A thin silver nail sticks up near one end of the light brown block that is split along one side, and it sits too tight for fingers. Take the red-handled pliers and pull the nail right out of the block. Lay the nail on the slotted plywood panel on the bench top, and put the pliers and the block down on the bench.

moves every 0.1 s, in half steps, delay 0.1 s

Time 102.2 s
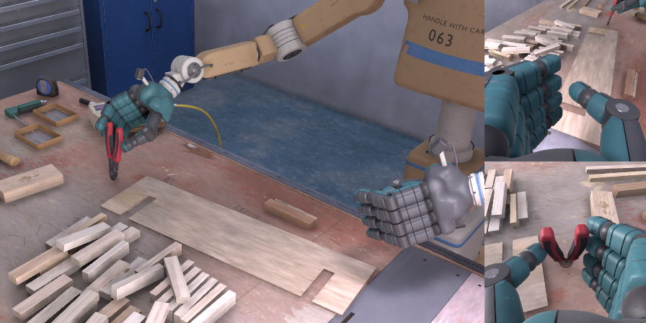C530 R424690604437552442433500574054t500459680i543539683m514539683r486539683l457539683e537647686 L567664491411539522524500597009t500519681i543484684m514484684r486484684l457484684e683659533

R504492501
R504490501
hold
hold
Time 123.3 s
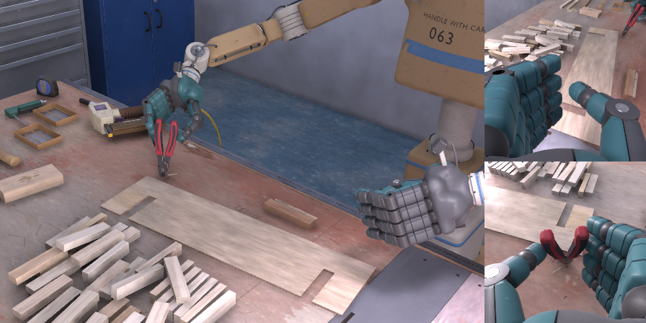C530 R454692619476549417404500528054t500459680i543539683m514539683r486539683l457539683e543641710 L567664490411539522524500597009t500519681i543484684m514484684r486484684l457484684e683658533

R506494513
R506494513
R506494513
R506494513
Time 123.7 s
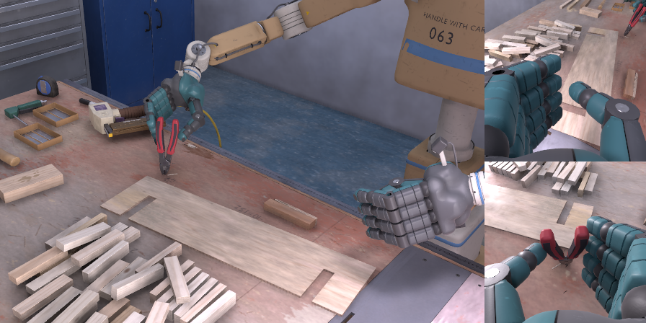C530 R455692621476550417404500528054t500459680i543539683m514539683r486539683l457539683e544640712 L567664490411539522524500597009t500519681i543484684m514484684r486484684l457484684e683658533

R508496512
R508496512
R506494513
R504494513
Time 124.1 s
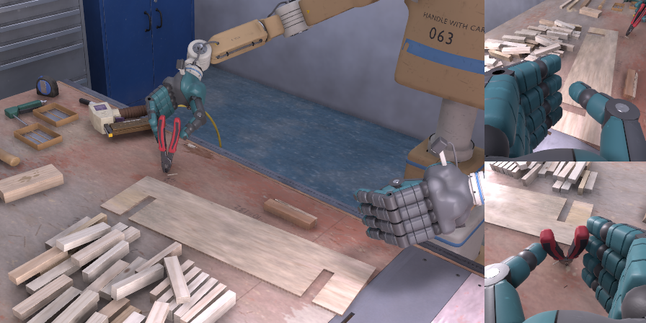C530 R455692624476550417404500528054t500459680i543539683m514539683r486539683l457539683e545639714 L567664490411539522524500597009t500519681i543484684m514484684r486484684l457484684e683658533

R506496511
R504496507
hold
R504496501
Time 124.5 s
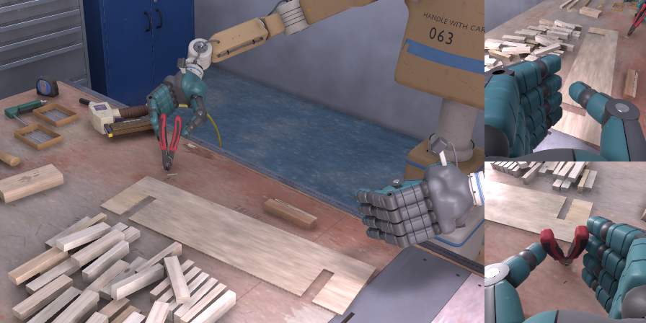C530 R456692626476550417404500528054t500459680i543539683m514539683r486539683l457539683e545638716 L567664490411539522524500597009t500519681i543484684m514484684r486484684l457484684e683658533

hold
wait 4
R503498501
hold
hold
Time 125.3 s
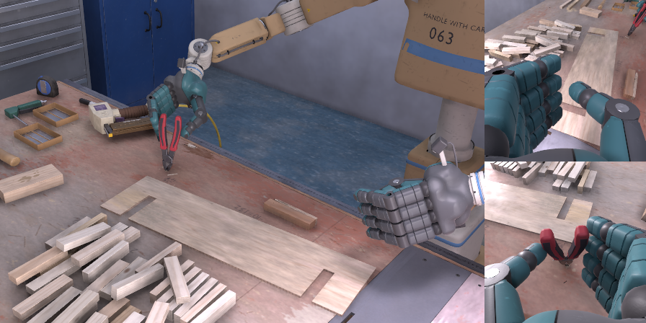C530 R456692626476549416404500528054t500459680i543539683m514539683r486539683l457539683e545638716 L567664490411539522524500597009t500519681i543484684m514484684r486484684l457484684e683658533

R503496497
R503494495
R502494493
R504494492
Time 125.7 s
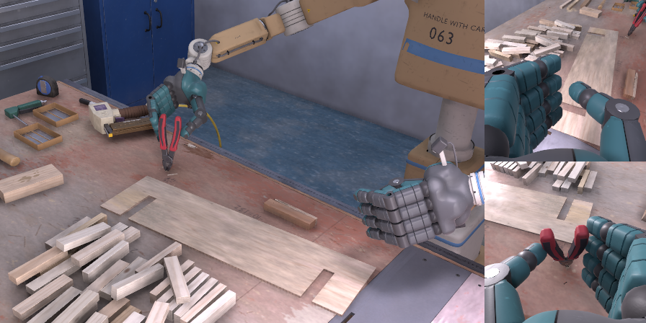C530 R456692625476549416404500528054t500459680i543539683m514539683r486539683l457539683e545638715 L567664490411539522524500597009t500519681i543484684m514484684r486484684l457484684e683658533

R506492492
R506492494
R508494497
R509496501
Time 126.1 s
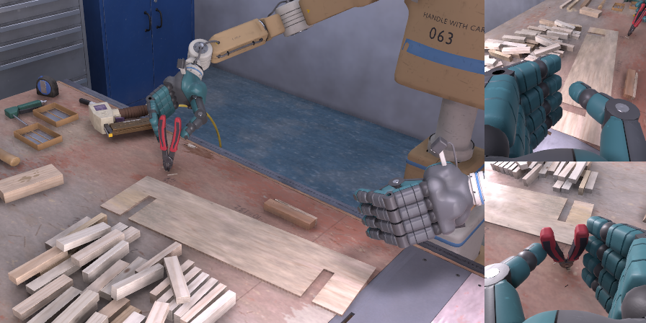C530 R456692623476550417404500528054t500459680i543539683m514539683r486539683l457539683e545638715 L567664490411539522524500597009t500519681i543484684m514484684r486484684l457484684e683658533

R506496506
R505496509
R504496507
R504494507
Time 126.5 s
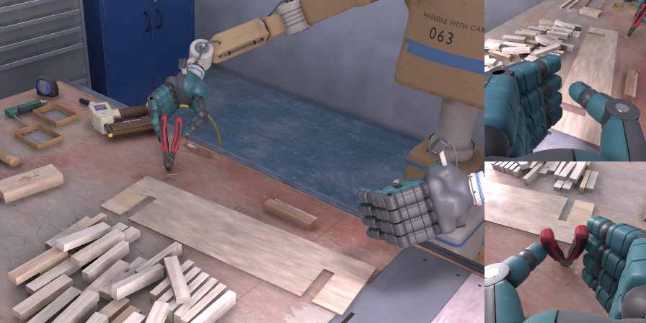C530 R457692624476550417404500528054t500459680i543539683m514539683r486539683l457539683e545638716 L567664490411539522524500597009t500519681i543484684m514484684r486484684l457484684e683658533

hold
hold
hold
hold
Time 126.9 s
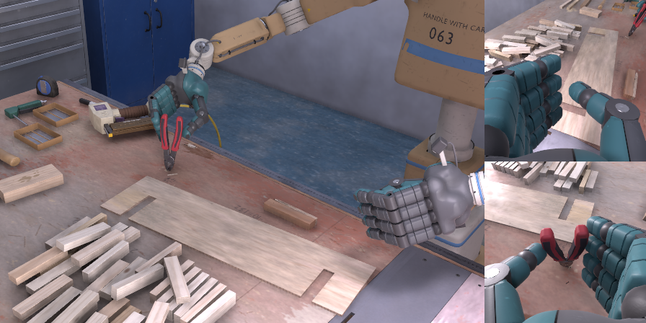C530 R457692625476550417404500528054t500459680i543539683m514539683r486539683l457539683e546638716 L567664490411539522524500597009t500519681i543484684m514484684r486484684l457484684e683658533

R504494499
R504494494
R505494496
R506496500
R508496504
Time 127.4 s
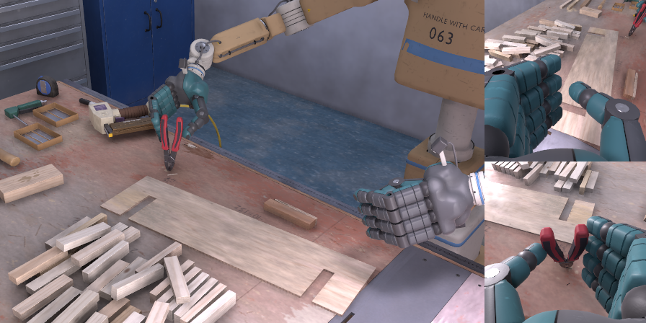C530 R457692624476550417404500528054t500459680i543539683m514539683r486539683l457539683e546638716 L567664490411539522524500597009t500519681i543484684m514484684r486484684l457484684e683658533

R508496506
R506496506
R506496504
hold
